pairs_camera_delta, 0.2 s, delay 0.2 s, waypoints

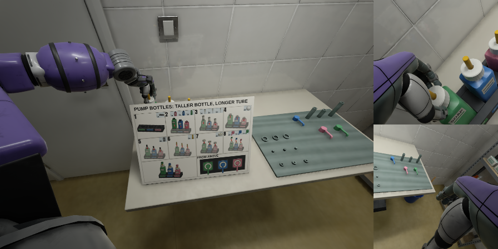R 542 124 89, 0 70 72, 60 -57 56, 96, tips 15 -12 123, 21 106 124, 4 106 125, -13 107 122. L -161 -108 644, -1 70 71, -19 70 -69, 35, tips 16 -22 124, 24 -71 125, 6 -73 125, -10 -41 60. Base. Head 37 46. Camera 559, 0 -70 -71

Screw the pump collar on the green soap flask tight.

R: position x=+0 y=+0 z=+0 rotation rx=-0.1 ry=+0.0 rz=-0.1 | L: position x=-1 y=-1 z=+1 rotation rx=-0.2 ry=+24.5 rz=+24.8 grip=-14 thumb thumb_x=-1 thumb_y=-16 thumb_z=-4 index index_x=-1 index_y=+8 index_z=-2 middle middle_x=+0 middle_y=+8 middle_z=-2 ring ring_x=+0 ring_y=-2 ring_z=-4 | base forward=+0 left=+0 turn_left=+0.0 | head pan=-0.7 tilt=-0.3
